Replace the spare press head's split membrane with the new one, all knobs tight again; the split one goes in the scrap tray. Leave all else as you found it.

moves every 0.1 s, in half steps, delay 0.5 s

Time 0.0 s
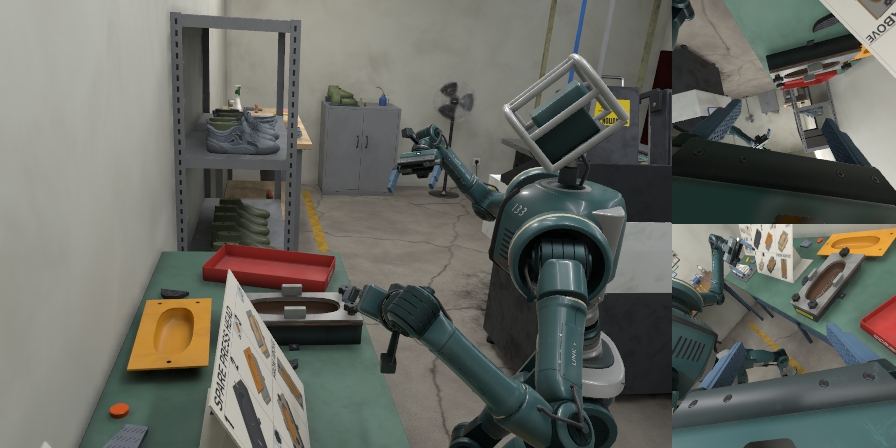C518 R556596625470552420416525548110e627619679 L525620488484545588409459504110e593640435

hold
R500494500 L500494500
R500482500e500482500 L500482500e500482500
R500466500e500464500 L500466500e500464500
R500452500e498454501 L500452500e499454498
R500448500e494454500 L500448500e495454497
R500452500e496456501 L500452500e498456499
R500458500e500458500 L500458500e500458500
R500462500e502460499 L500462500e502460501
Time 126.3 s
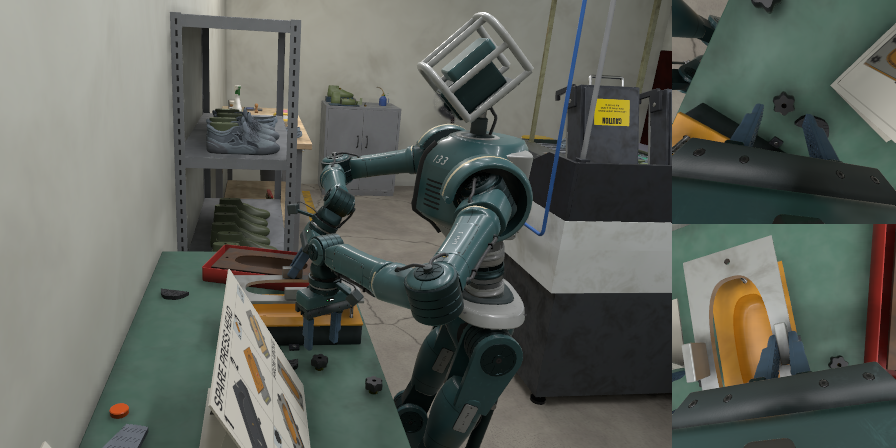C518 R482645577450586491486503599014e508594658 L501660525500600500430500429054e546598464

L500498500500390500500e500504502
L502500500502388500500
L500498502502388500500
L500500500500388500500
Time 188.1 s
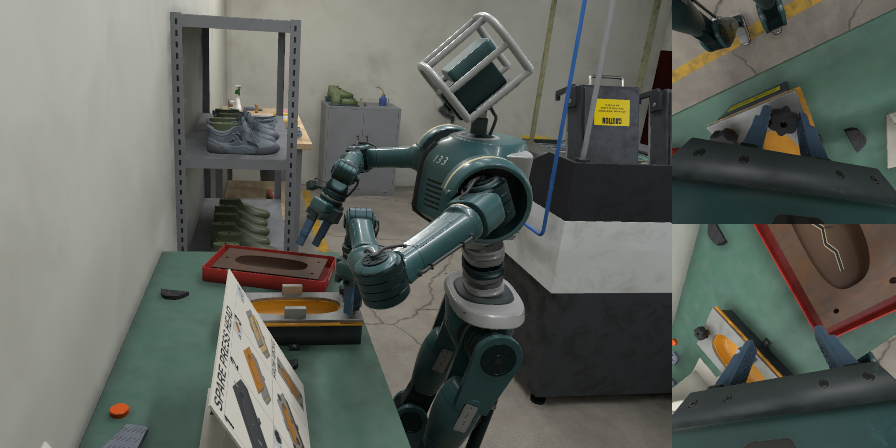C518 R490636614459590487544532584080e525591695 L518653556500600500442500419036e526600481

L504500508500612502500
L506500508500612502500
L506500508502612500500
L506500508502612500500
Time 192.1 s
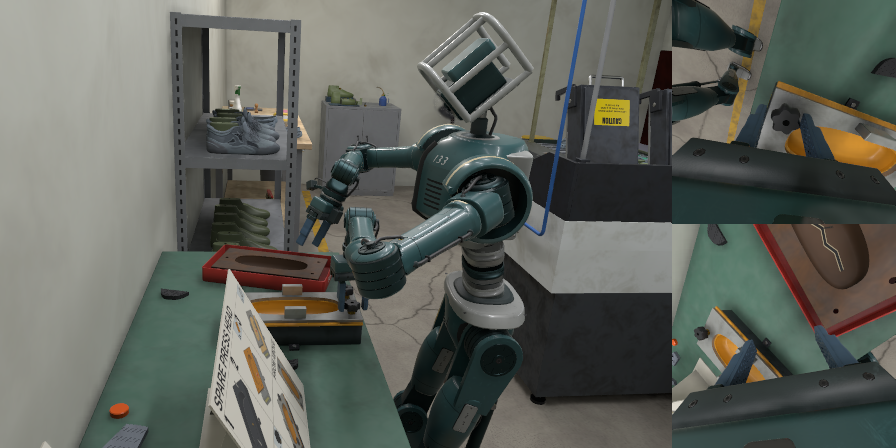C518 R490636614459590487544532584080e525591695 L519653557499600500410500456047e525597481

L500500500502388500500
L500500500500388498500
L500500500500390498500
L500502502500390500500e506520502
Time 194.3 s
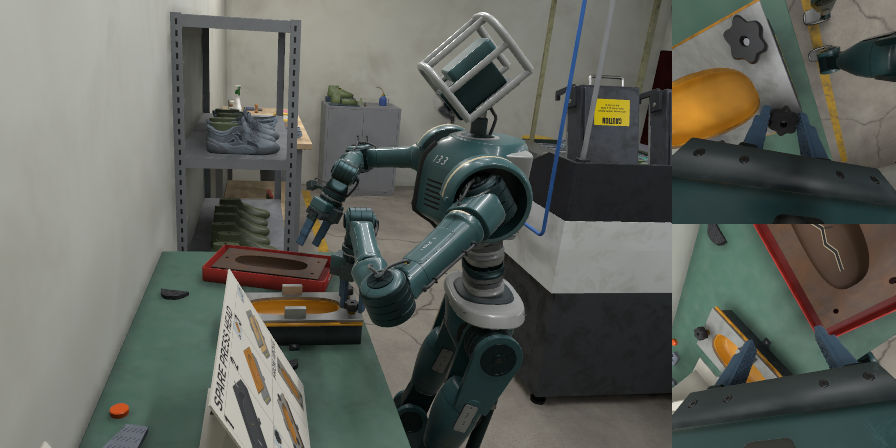C518 R490636614459590487544532584080e525591695 L518653557499600500586501449036e529609483

L500500502498610502500
L500500504500612502500
L500500504500612502500e490476500
L500500506500612502500
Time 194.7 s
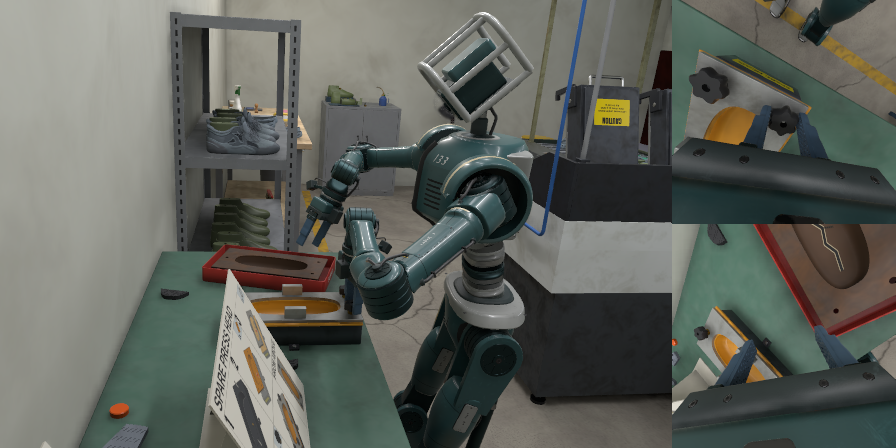C518 R490635614459590487544532584080e525591695 L519653556500600500528500404036e528605482

L500500506500612502500
L500500506500612502500
L502500508500612502500
L502500508500612502500
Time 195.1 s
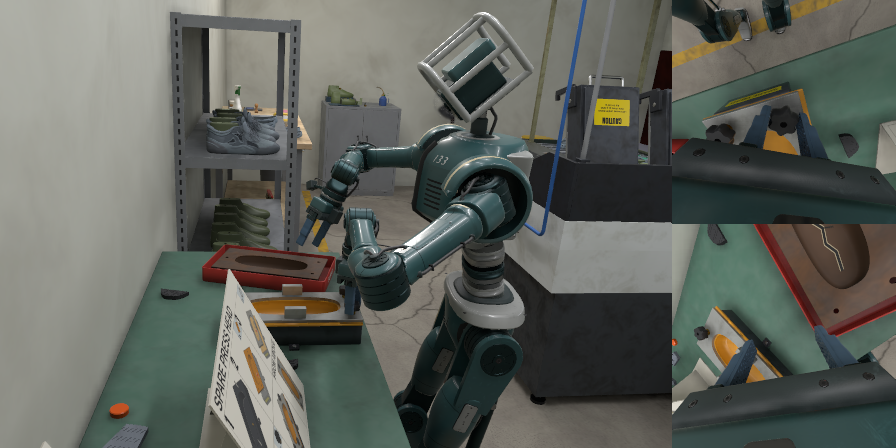C518 R490636614459590487544532584080e525591695 L518654556500600500451500413036e526600481

L504500508500612502500e490480502
L504500508500612502500e490480504
L506500508502612502500e492478504
L506500508502612500500
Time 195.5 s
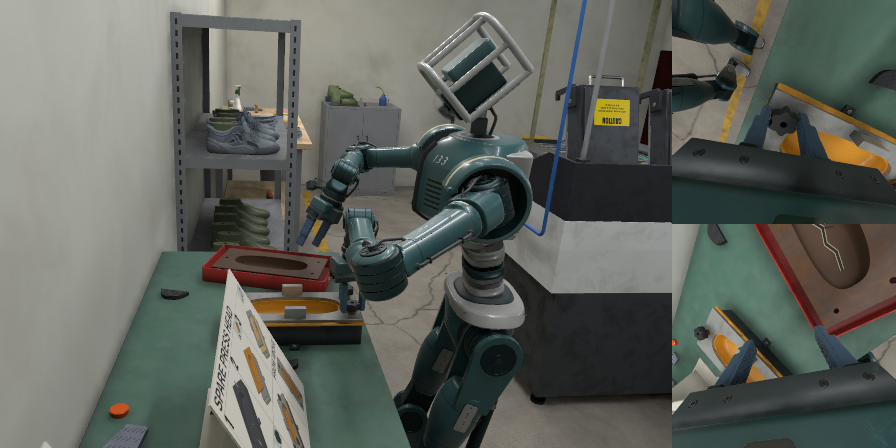C518 R490636614459590487544532584080e525591695 L518654556500600500403500476036e525596481

L508502508502612500500
L508502506502612500500
L508502506502612500500
L510502504500612500500
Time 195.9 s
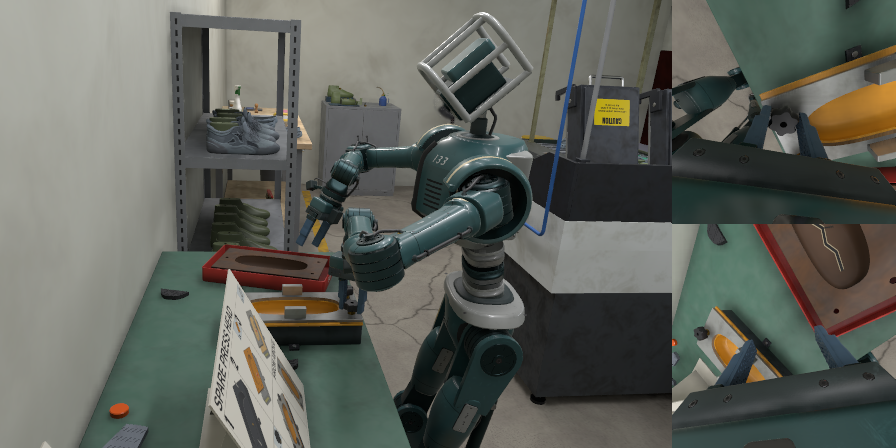C518 R490636614459590487544532584080e525591695 L518654556499600499415500553036e523592481

L510502504500612500500
L510502504500612498500
L510502502500612498500e492476508
L510502502500588498500e494484506
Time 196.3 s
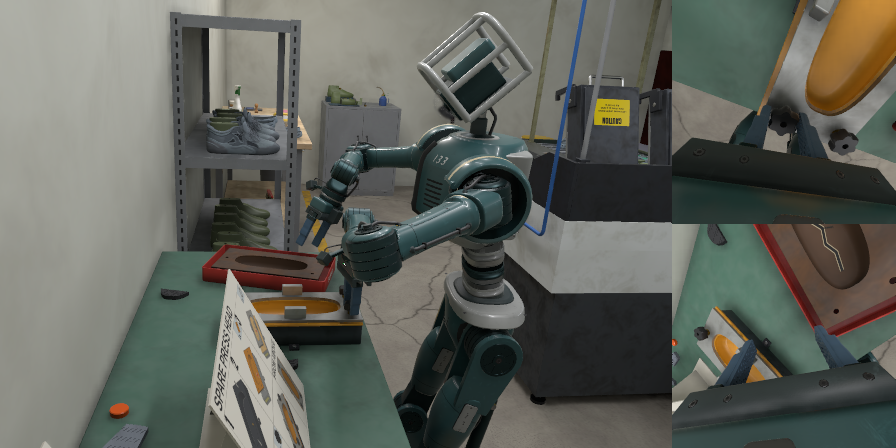C518 R490636614459590487544532584080e525591695 L517654556499600500479500598036e522588482

L508502500498544498500e496492502
L508500500498512500500e498500500
hold
hold
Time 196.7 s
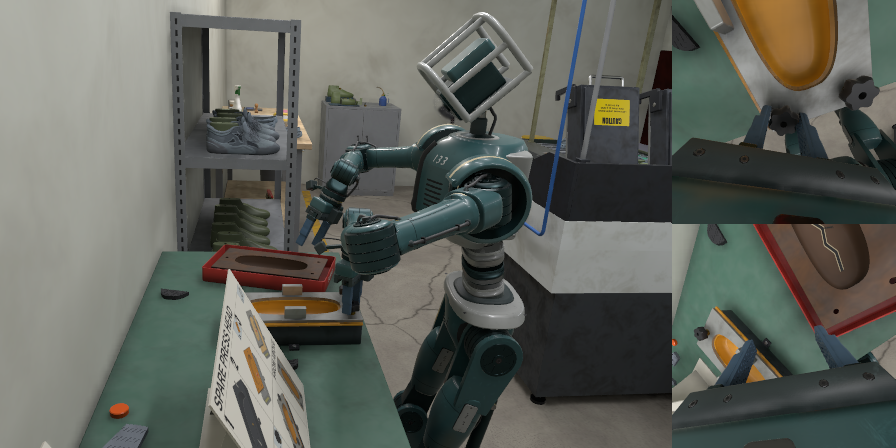C518 R490636614459590487544532584080e525591695 L517654557499600501556500583036e521585482

L508500500500500498515
L508500500500500498511
hold
hold
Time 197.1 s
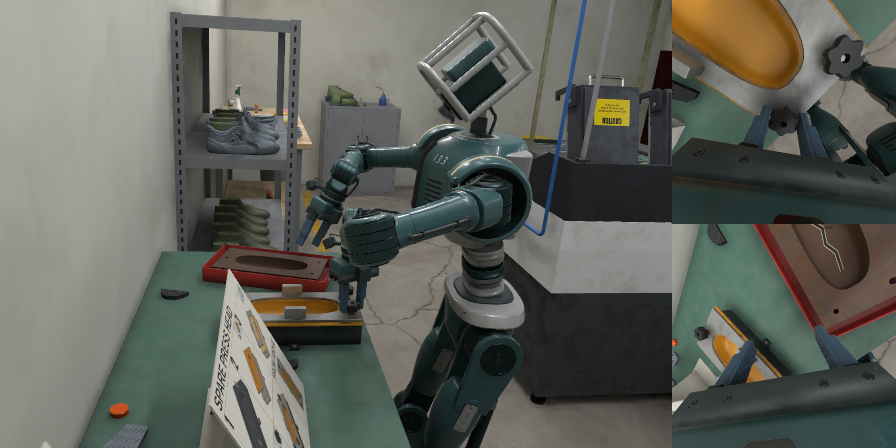C518 R490636614459590487544532584080e525590695 L517654557499600501584500554036e520582483

L498502500500476500500
L498500500500432500500
L500500500500400500500
L500500500500390500500
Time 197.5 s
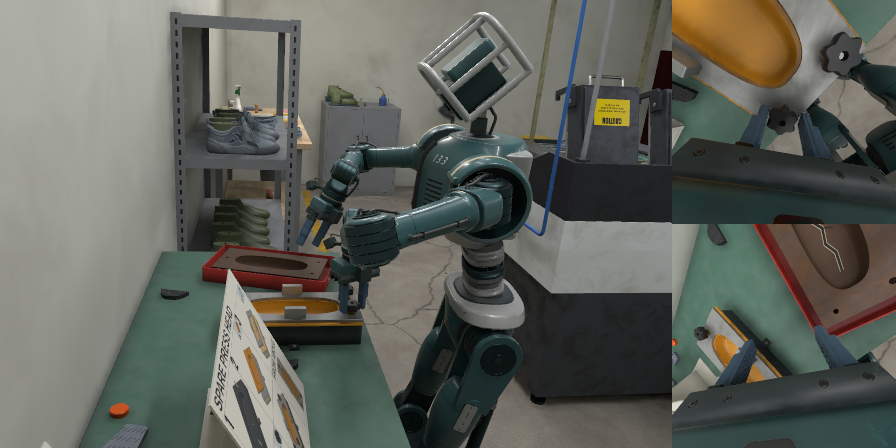C518 R490636614459590487544532584080e525591695 L518654557500600501584499554046e520582482

L500500500500390498500
L500500500500390498500e504514496
L500500500500390500500
L500500500500388500500
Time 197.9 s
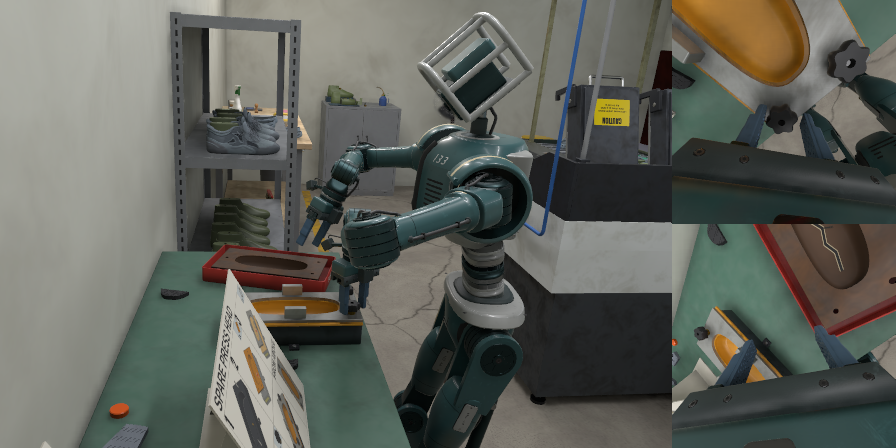C518 R490636614459590487544532584080e525591695 L518654557500600501571500571047e521584482

L500500500500388500500
L500500500502388500500
L500500500502390500500e506514498
L500500500500390498500
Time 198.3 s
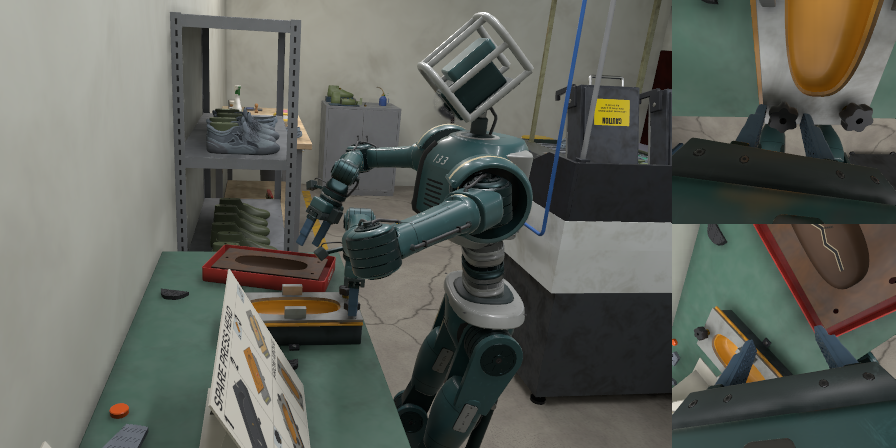C518 R490636614459590487544532584080e525591695 L518654557500600501499499600047e522587482

L498500500500390498500
L500502500500388500500
L500500500500388500500
L500500500502390500500
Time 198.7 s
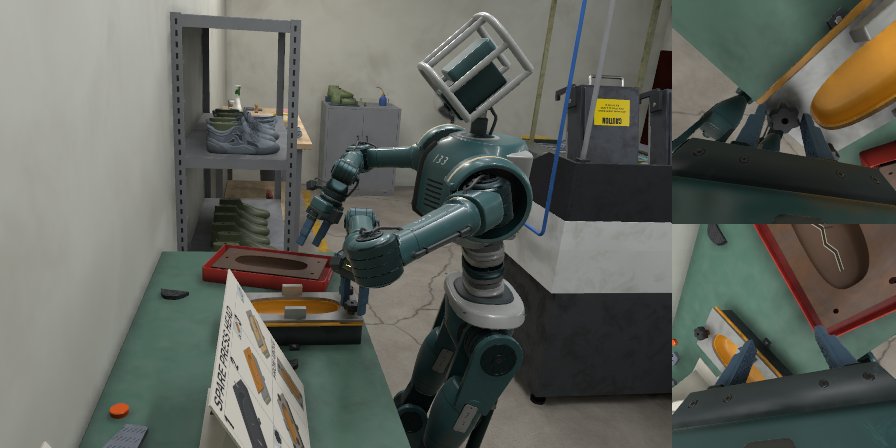C518 R490636614459590487544532584080e525591695 L519654557499600501420499560047e523592481

L500500500502390500500e506514500
L500500500500390500500
L500500500500390500500
L500500500500390500500
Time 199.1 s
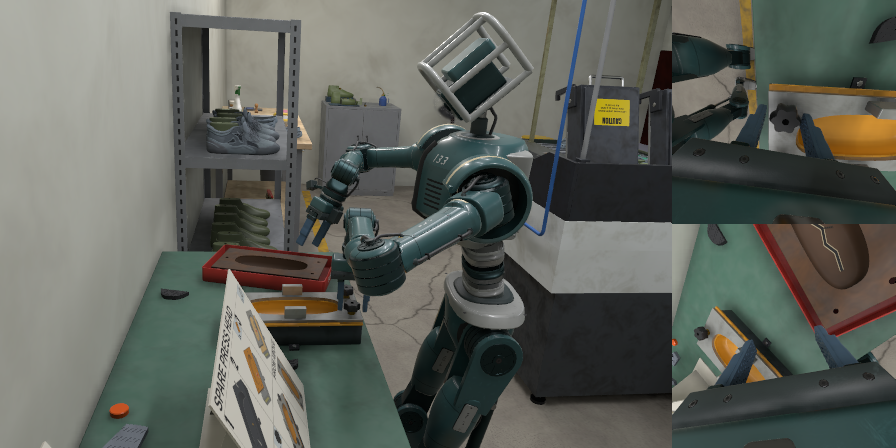C518 R490636614459590487544532584080e525591695 L518654557499600500401499484047e524596482

L500500500502388498500
L500500500502388498500
L500500500500390500500
L500500500500390500500e506516504
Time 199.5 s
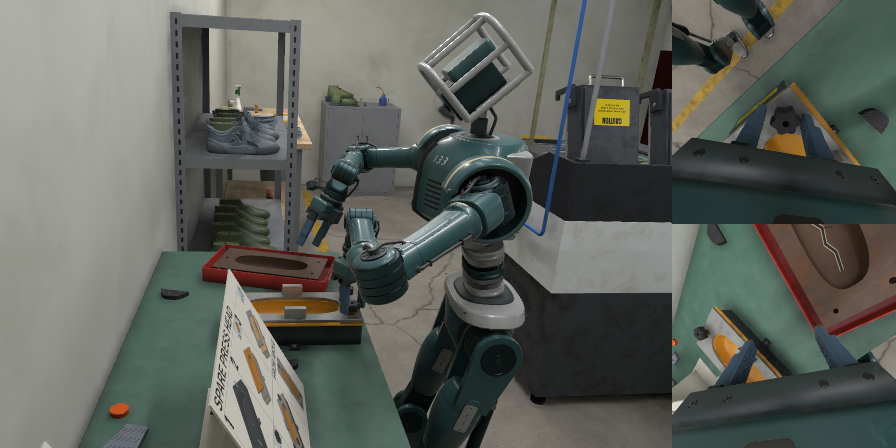C518 R490636614459590487544532584080e525591695 L518654557499600500435500424047e525599481

L500500502500390500500
L500500500500390498500
L500500500502414500500
L500502500500456500500
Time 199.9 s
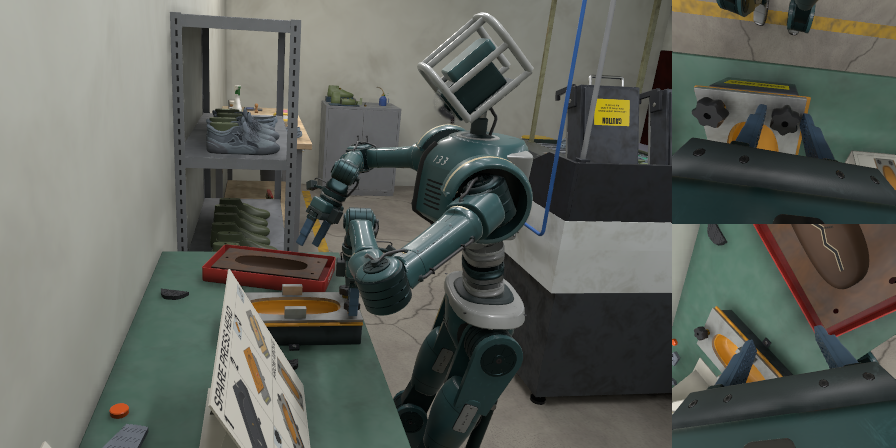C518 R490636614459590487544532584080e525591695 L518654557500600500510500401047e527604482

L500502500500488500500
L500500500
L500500500500500500460
L500500500500500500460
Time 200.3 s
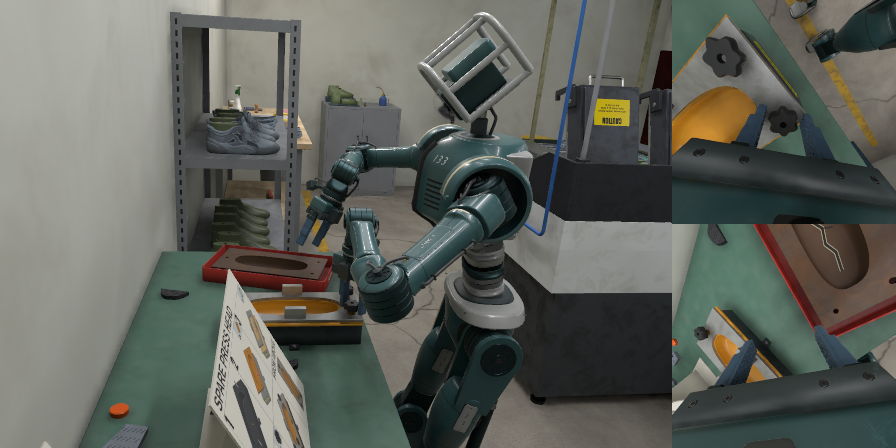C518 R490636614459590487544532584080e525591695 L519654557500600500583500445047e530609483

L500500500500500500460
hold
L500500500500524500500
L502500500498568500500
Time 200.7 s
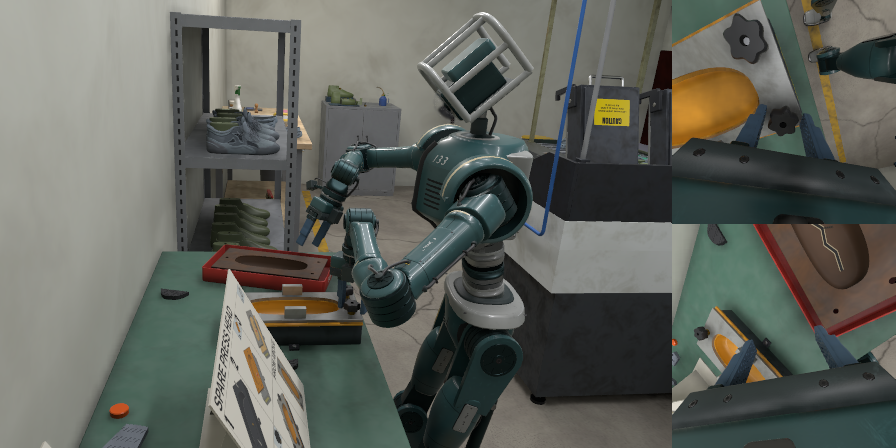C518 R490636614459590487544532584080e525591695 L518654557500600500589500454047e530609483

L500500500498600500500
L500500500498610500500
L500500500498610500500e488472496
L500500500498610500500
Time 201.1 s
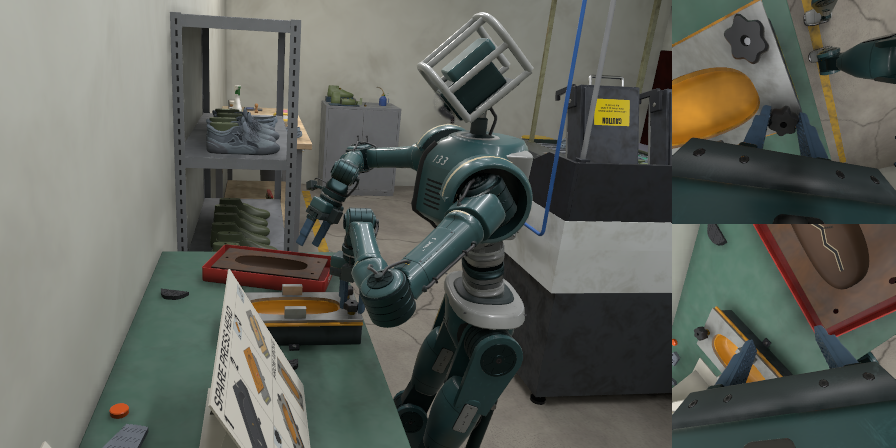C518 R490636614459590487544532584080e525591695 L518654557500600500589501455036e530609483

L500500502498610502500
L498500502498612502500
L498500504500612502500
L500500504500612502500
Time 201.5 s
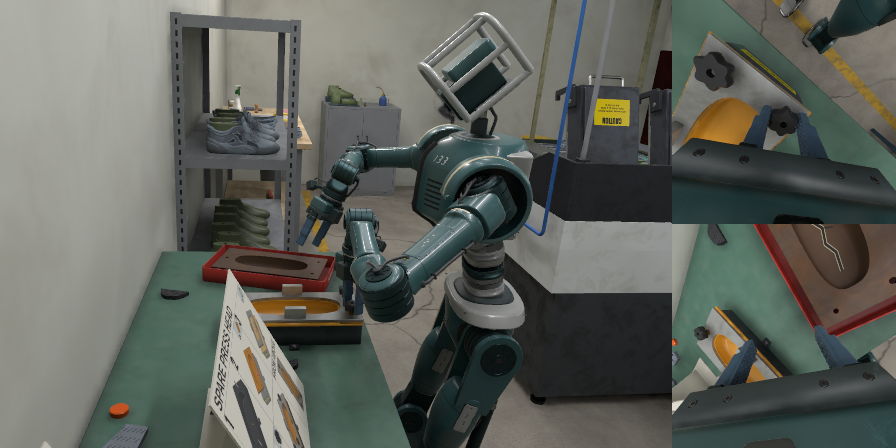C518 R490636614459590487544532584080e525591695 L519654557500600500547500412036e528606482

L500500506500612502500
L500500506500612502500e488476502
L500500506500612502500
L502500508500612502500
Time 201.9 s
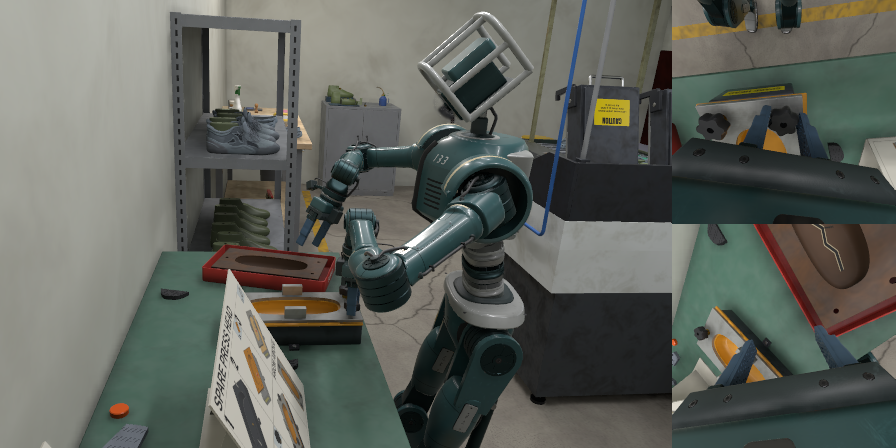C518 R490636614459590487544532584080e525590695 L519654556500600500469500405036e527601481

L502500508500612502500
L504500508500612502500
L504500508500612502500
L506500508502612502500
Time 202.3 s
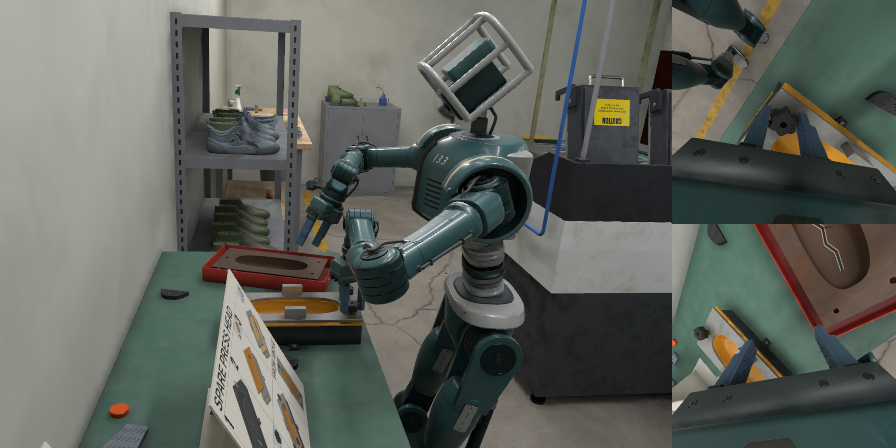C518 R490636614459590487544532584080e525591695 L518654556500600500410500457036e525597481

L506500508502612500500e492478502
L508500508502612500500e492478504
L508500506502612500500e494482504
L510500506502612500500e496486502
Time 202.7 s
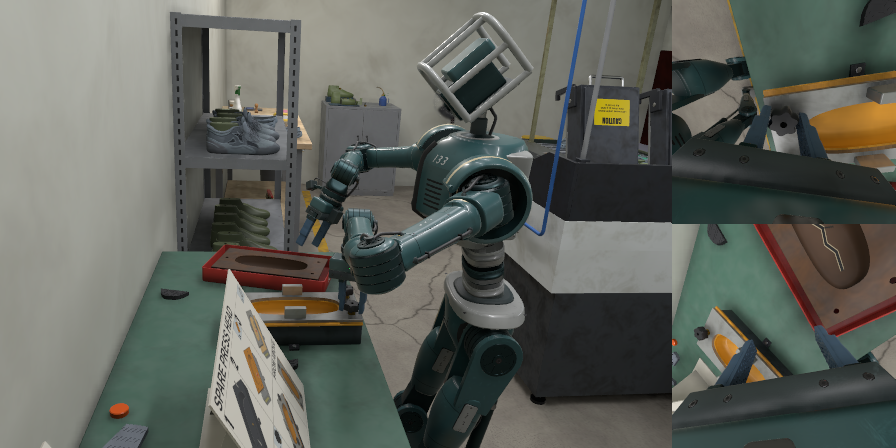C518 R490636614459590487544532584080e525591695 L518654556500600499410500544036e523592481

L510500504502612500500e496484504
L510500504500612500500e494484504
L510500504500612500500e494484504
L510500502500612498500e494482504
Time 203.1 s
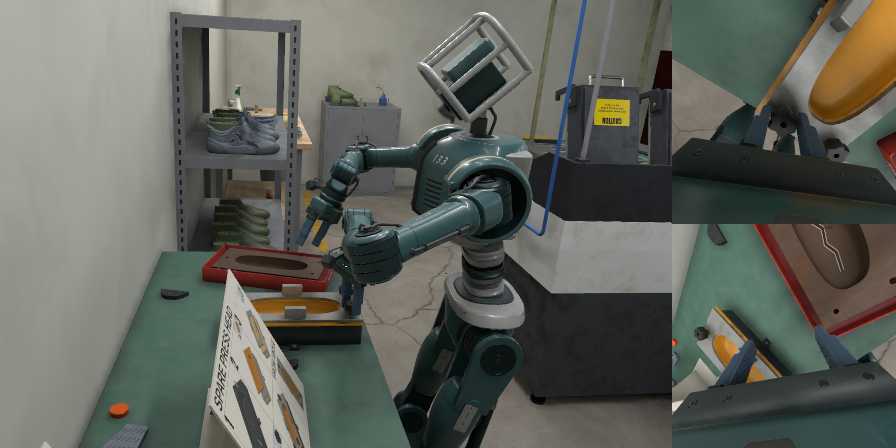C518 R490636614459590487544532584080e525591695 L517654556499600500460500592036e522589482

L510500502500588498500
L508500500498546498500
L508500500
hold
